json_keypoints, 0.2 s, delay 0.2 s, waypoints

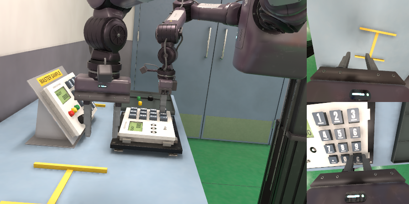R 366 -87 78, 0 -1 -100, 18 -98 1, 25. L 444 383 150, 0 0 -100, 97 26 0, 46. Base. Camera 263 893 378, 14 -95 -27, -98 -17 9
{"right": {"points": [366.4, -85.7, 197.9, 362.5, -64.5, 77.7, 370.5, -108.5, 78.0]}, "left": {"points": [443.9, 382.9, 270.4, 476.0, 391.6, 150.5, 412.0, 374.2, 150.4]}, "base": [0.0, 0.0, 0.000]}

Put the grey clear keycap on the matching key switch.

{"right": {"points": [365.5, -86.8, 183.6, 363.7, -76.7, 63.6, 367.4, -96.4, 63.6]}, "left": {"points": [444.9, 382.9, 269.9, 476.9, 391.6, 149.9, 412.8, 374.3, 149.9]}, "base": [0.4, -0.1, 0.000]}
